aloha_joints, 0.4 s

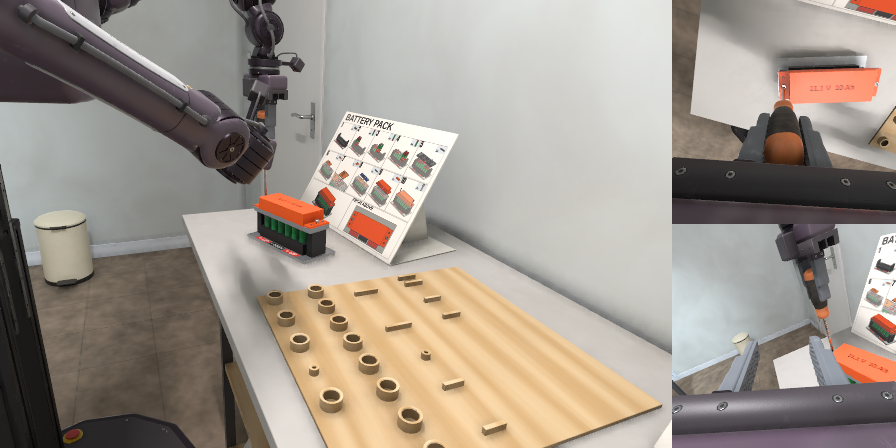R joints 57 78 -94 120 -5 45 65, 362 -81 251, 0 100 -9, 97 -3 -26, 52. L joints 116 30 -114 112 -71 16 13, 436 102 239, 0 -1 -100, 40 -92 1, 29. Torso joints 841. Base. Camera 326 -893 389, 26 91 -34, 97 -26 5
[2.016, 0.528, -1.992, 1.949, -1.246, 0.281, 0.225, 0.26, 0.994, 1.361, -1.634, 2.098, -0.080, 0.777, 1.136, 0.47, 0.841, 0.000, 0.000, 0.000]

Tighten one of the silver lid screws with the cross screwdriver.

[2.000, 0.526, -1.972, 1.947, -1.268, 0.267, 1.186, 0.00, 0.992, 1.359, -1.635, 2.096, -0.079, 0.777, 1.135, 0.47, 0.842, 0.000, 0.000, 0.000]
